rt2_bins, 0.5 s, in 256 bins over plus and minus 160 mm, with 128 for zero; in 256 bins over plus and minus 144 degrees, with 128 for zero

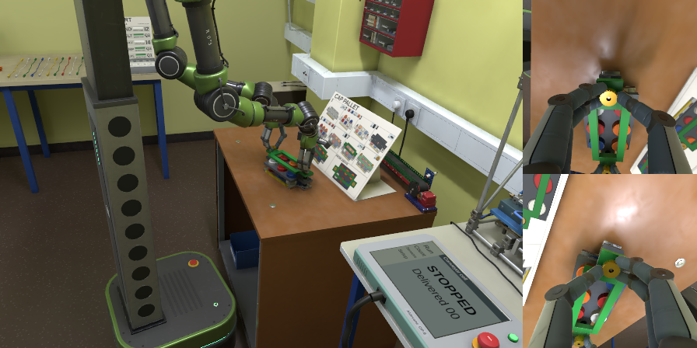R 514 -154 88, -3 -1 -100, -83 -56 3, 14, tips 0 -16 145, 12 16 146, -12 14 146. L 487 48 88, -3 0 -100, 100 7 -3, 14, tips 0 17 144, 12 -13 145, -12 -16 146. Base. Camera -276 -1238 826, 42 76 -50, 88 -47 4

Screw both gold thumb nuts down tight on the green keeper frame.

0 128 128 128 128 128 128 255 128 123 131 128 131 129 128 131 129 128 127 128 128 128 128 254 128 132 130 128 125 129 128 125 129 128 128 128
